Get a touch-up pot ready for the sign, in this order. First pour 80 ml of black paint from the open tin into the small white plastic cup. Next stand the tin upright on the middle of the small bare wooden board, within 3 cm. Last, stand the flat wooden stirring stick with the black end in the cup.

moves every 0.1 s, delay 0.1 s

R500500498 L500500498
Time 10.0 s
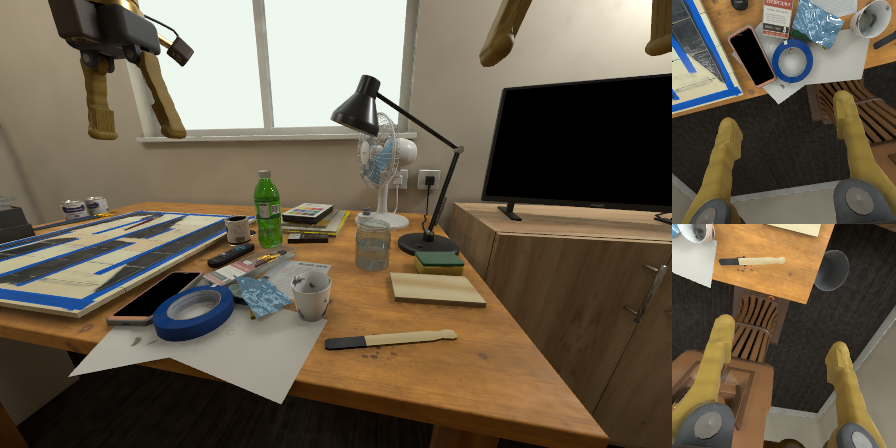C518 R546484302500600500599500483100e553404226 L433497330500600500599500483100e431409257

R500501498 L500501498
R500507498e502515520 L500506498e503517518
R500515498e502523519 L500515498e503525518
R500523498e502530520 L499523498e503533518
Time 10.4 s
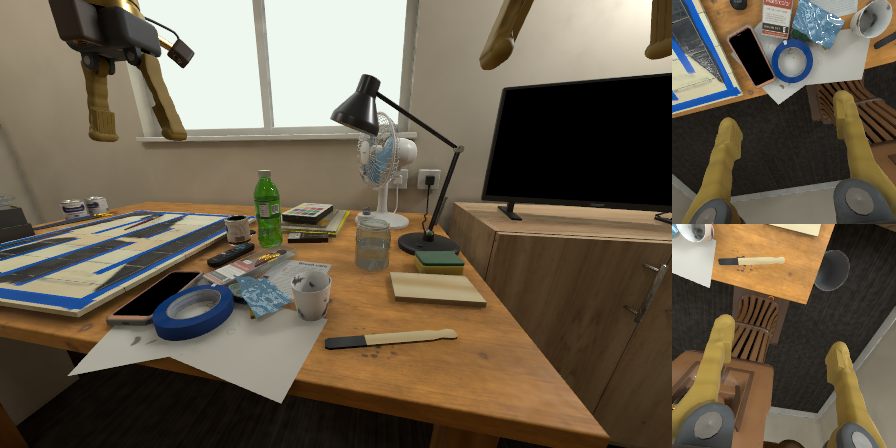C517 R546485302500600500599500483100e553404226 L433498330500600500599500483100e431409257

R499529499e502533521 L499530499e504536520
R499529499e502533521 L499529499e504536519
R499529498e502533520 L500528498e504536519
R500526498e503533519 L500525498e503535517
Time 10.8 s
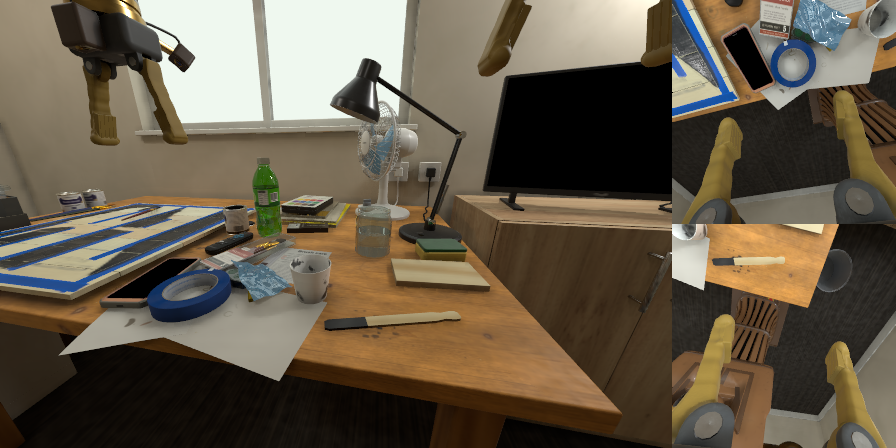C518 R545486299500600500598500482100e551403223 L432499328500600500598500482100e429408255

R500525497e503533518 L500525498e503535517
R500525498e503533518 L500525498e503535517
R500525498e502533518 L499525498e503535517
R500524498e502533518 L499525498e503535516
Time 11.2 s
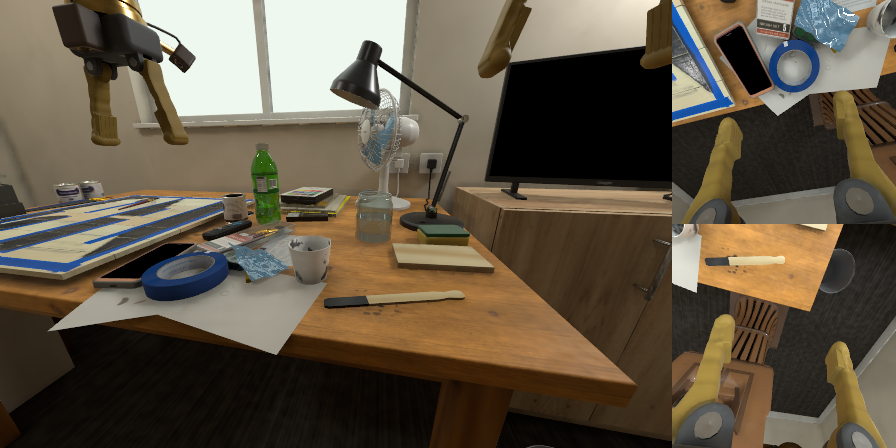C518 R543484303500600500598500480100e548401228 L431497335500600500598500480100e427406263

R500524498e502533518 L499524498e503535516
R499521499e502533517 L500521499e504534515
R499515499e502528517 L500515499e504530514
hold
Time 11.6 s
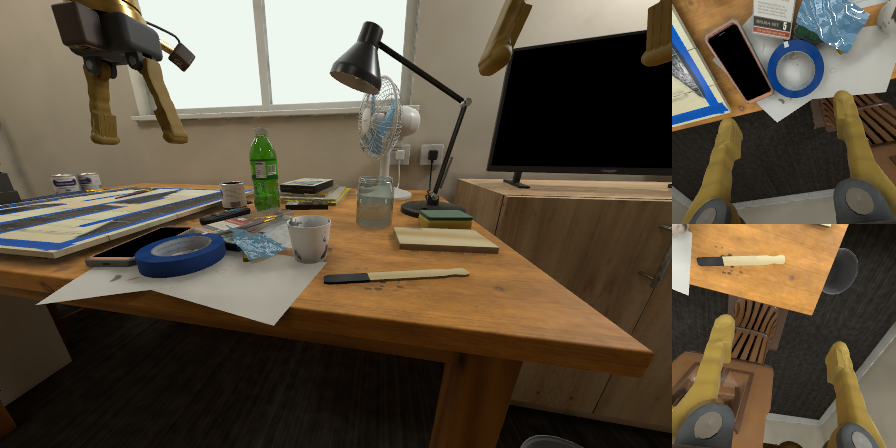C517 R548484302500600500598500481100e554403226 L436497332500600500598500482100e432408259

hold
R500500498
L500500498
hold
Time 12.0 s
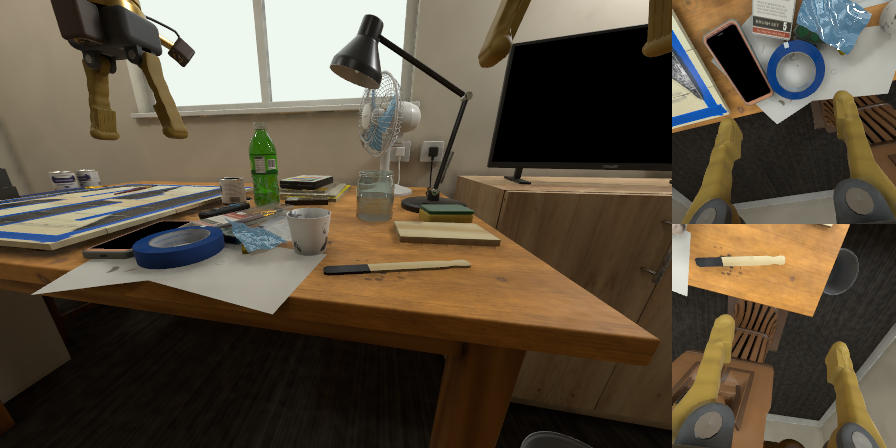C517 R547484304500600500598500481100e552404228 L434497335500600500598500481100e431409262

hold
L499500502502500500500
L498501508504499500500
L497503516507499499500
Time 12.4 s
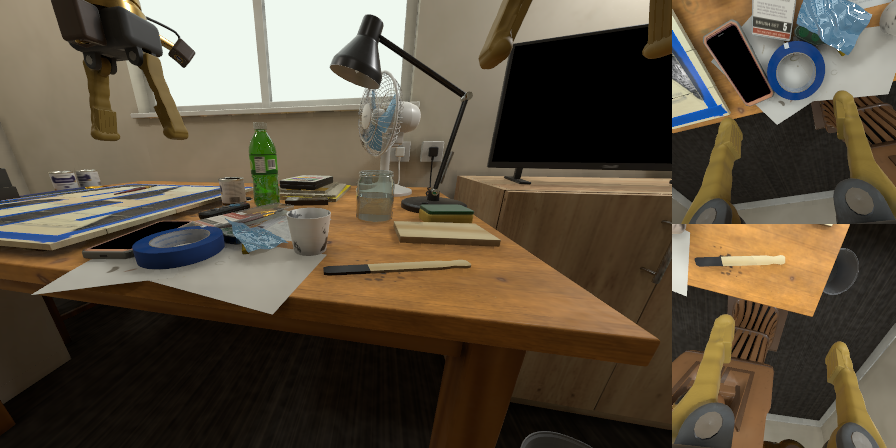C517 R547484304500600500598500481100e552404228 L434497335500600501598500481100e431409262

L496505524511498499496
L495507534515497498500
L494508543518496498497
L493508549520496498500
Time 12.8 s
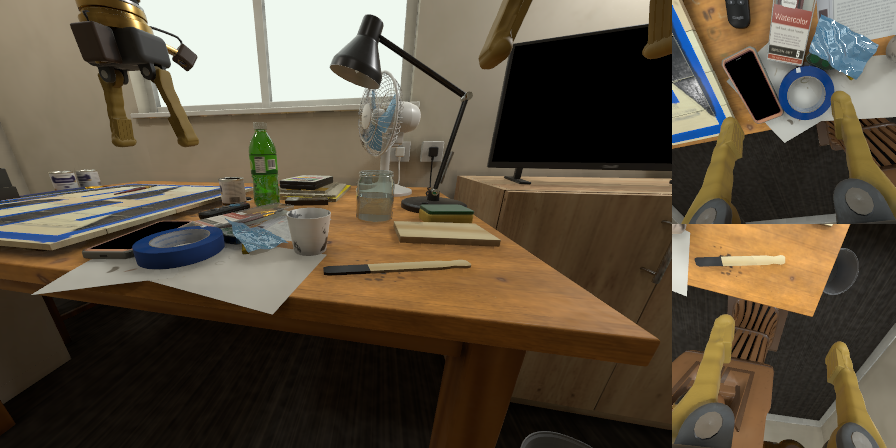C517 R547484304500600500598500481100e552404228 L433499345502599513599501484093e430411264

L492508552522496498500
L492508552523496498500
L492508552523496498495
L492509553523495498500
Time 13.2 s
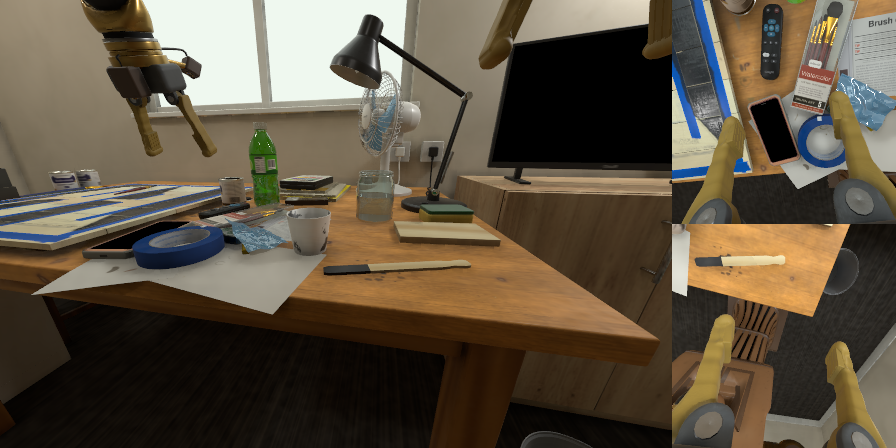C517 R547484304500600500598500481100e552404228 L430503365503592540599502489088e428416272

L492508553523495498500
L492509552523496498500
L492509551522496498496
L493511549520497498500
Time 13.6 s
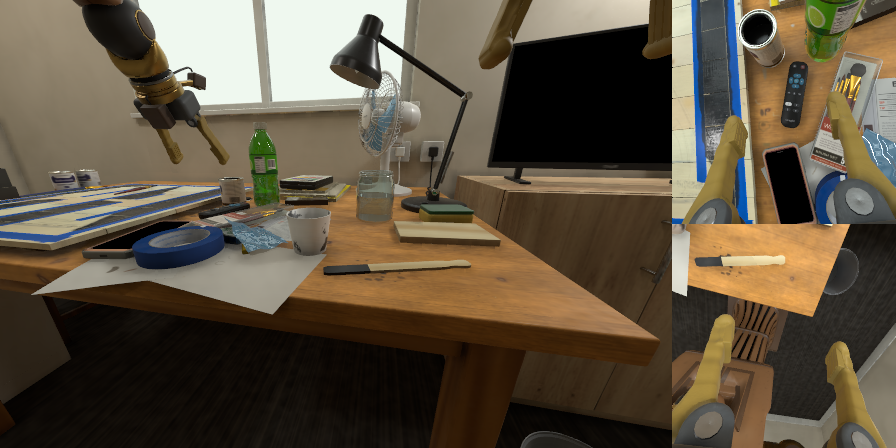C517 R547484304500600500598500481100e552404228 L428506381502580560600501494085e427421278

L495513546517497498500
L496514539513498499500
L497513531509498499500
L498511521
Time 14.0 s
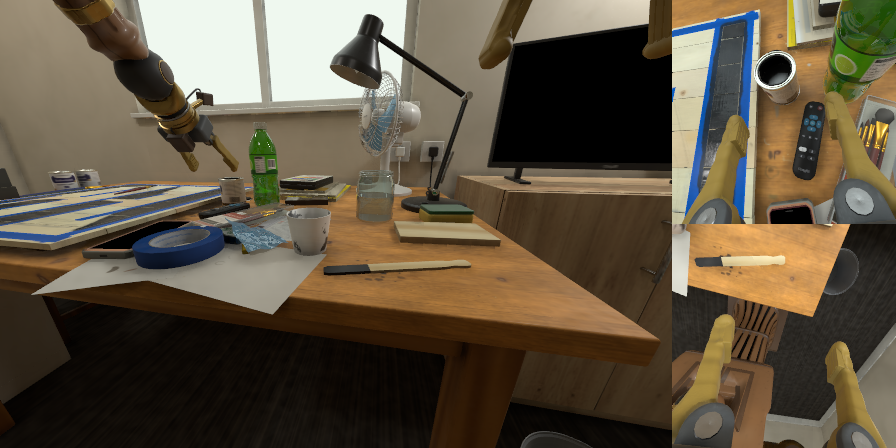C517 R547484304500600500598500481100e552404228 L426510397502568573600500498084e425431287

L499508513503499500500
L500504506502500500500
hold
hold
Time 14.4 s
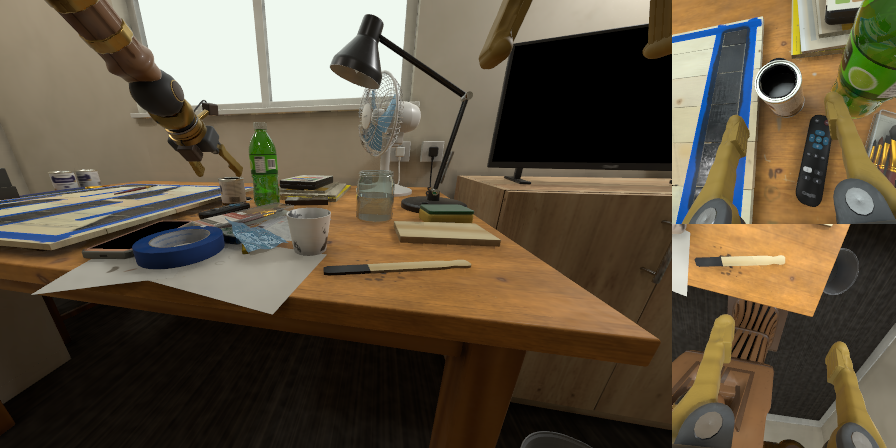C517 R547484304500600500598500481100e552404228 L426513402501566575600500499084e425437292

hold
hold
hold
L500499497
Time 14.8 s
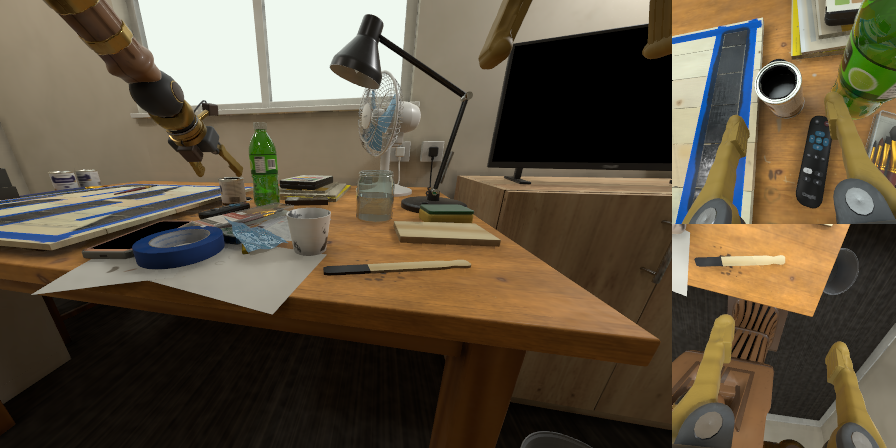C517 R547484304500600500598500481100e552404228 L426513402501566576600500498084e425437292

L500498496
hold
hold
hold
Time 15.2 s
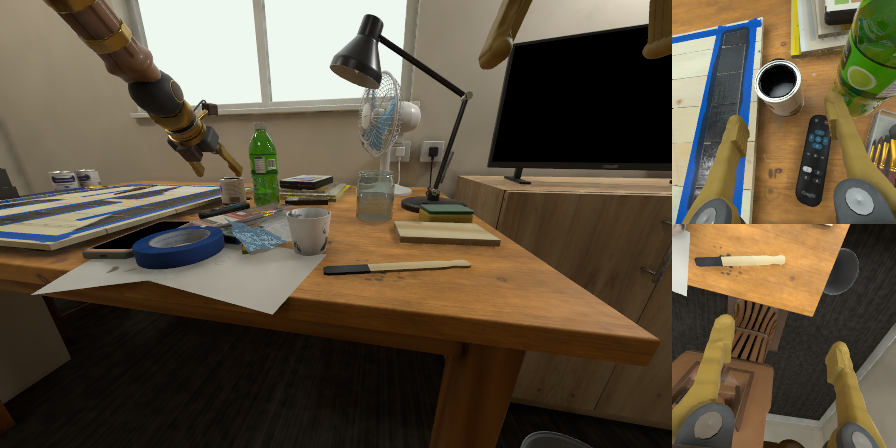C517 R547484304500600500598500481100e552404228 L426513402501566575600500498084e425437292

hold
L500501501
L500504505
L500510512
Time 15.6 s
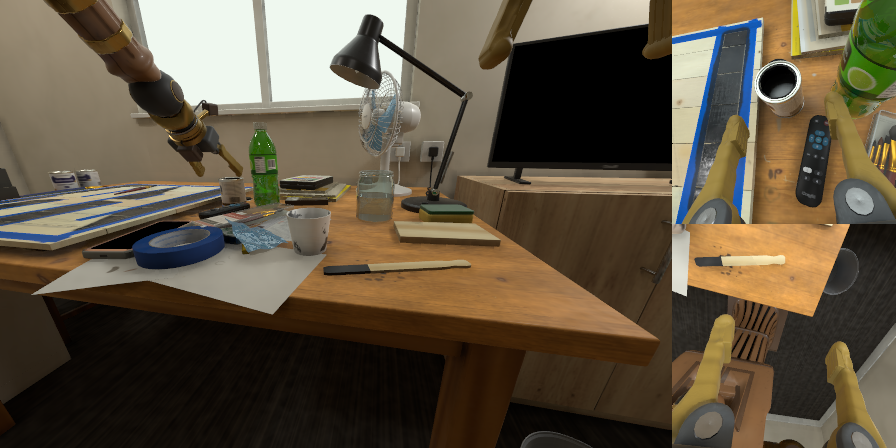C517 R547484304500600500598500481100e552404228 L426514403501565576600500498084e425438292

L500515517
L500518522
L500519524
L500519523
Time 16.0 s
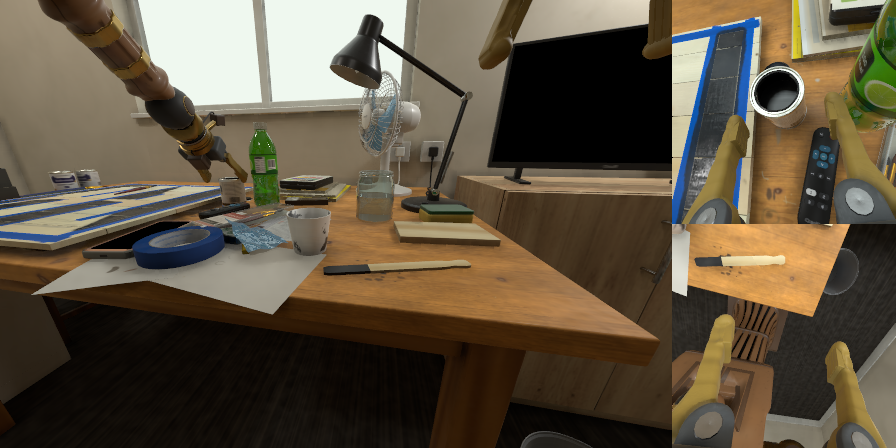C517 R547484304500600500598500481100e552404228 L426520411501566575600500498084e426448298

L500518520
L500515515
L500512510
L500508505
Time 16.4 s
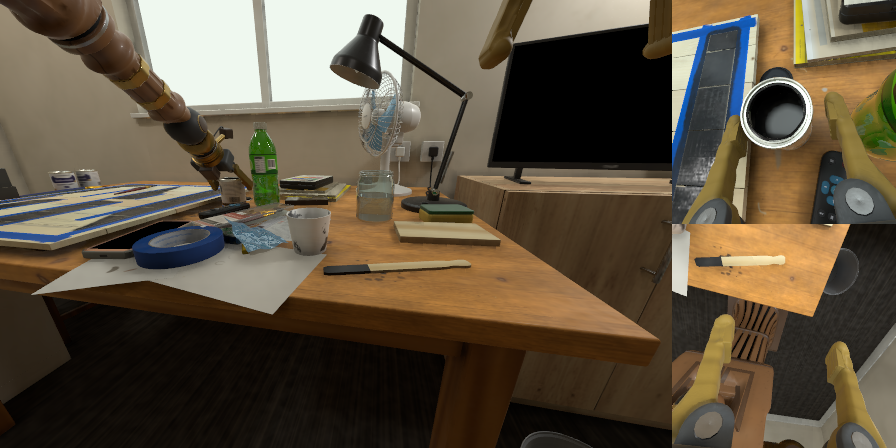C517 R547484304500600500598500481100e552404228 L426525418501566575600500498084e427458302

L500505501
hold
hold
hold
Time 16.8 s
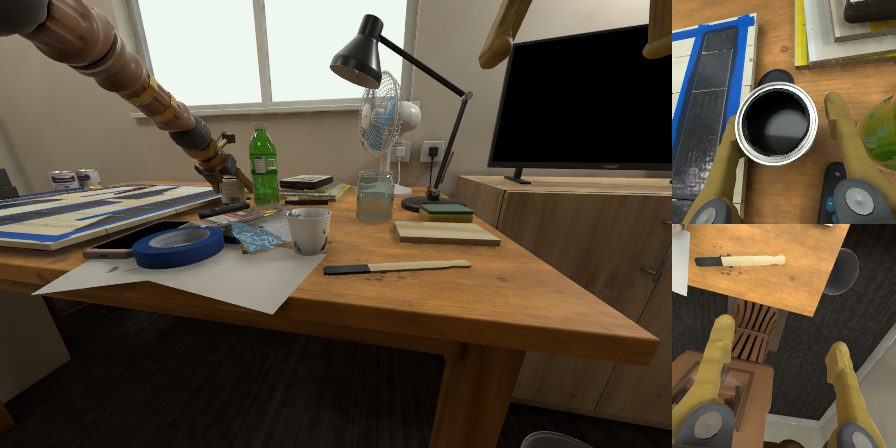C517 R547484304500600500598500481100e552404228 L426528420501566575600500498084e428464304

L500498494500500500469
hold
hold
hold
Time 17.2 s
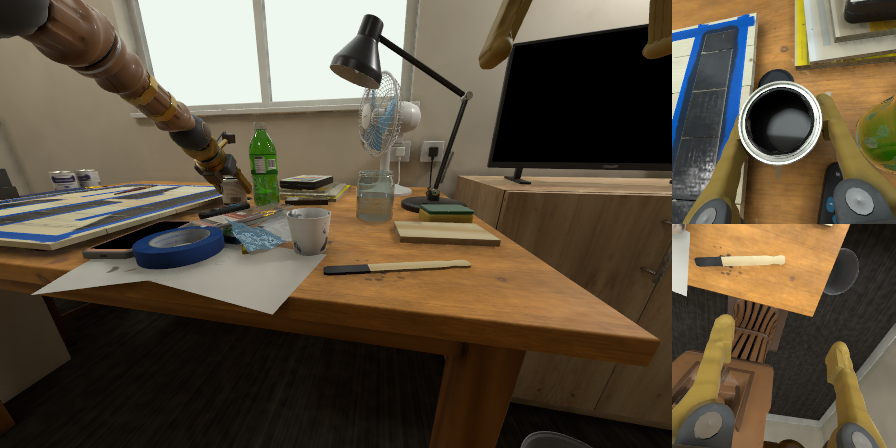C517 R547484304500600500598500481100e552404228 L426528420501566575600500498066e428465304

hold
hold
hold
hold
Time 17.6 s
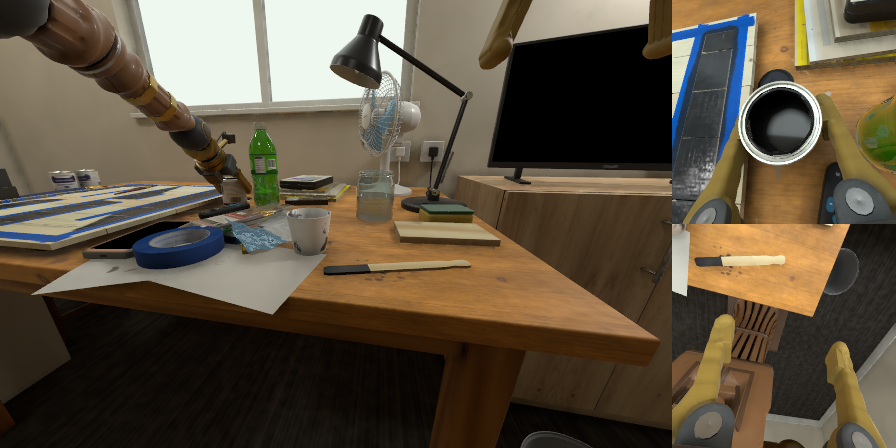C517 R547484304500600500598500481100e552404228 L426528420501566575600500498065e428465304

hold
hold
R500497498 L500497494
R500492498e502500518 L500492494e507518505
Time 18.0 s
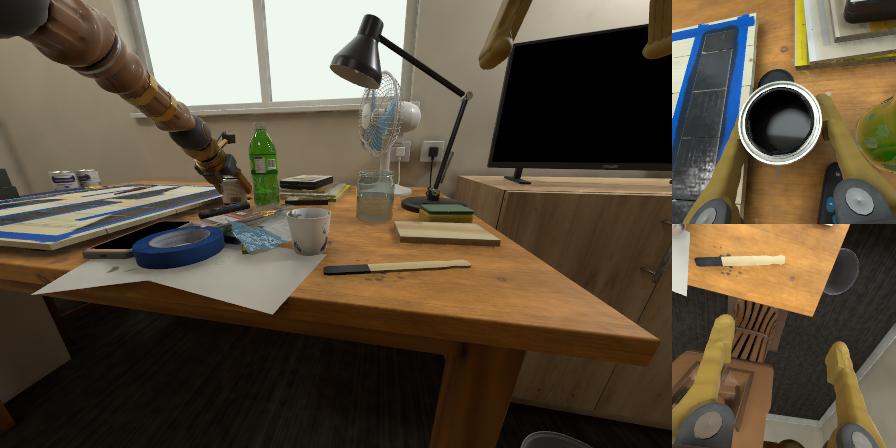C517 R547484304500600500598500481100e552404228 L426528420501566575600500498065e428465304

R500484499e502492518 L500483494e507510505
R500476499e502484518 L501473494e507501505
R500469498e502480517 L501466493e506495504
R500468498e503479517 L500466493e506494504
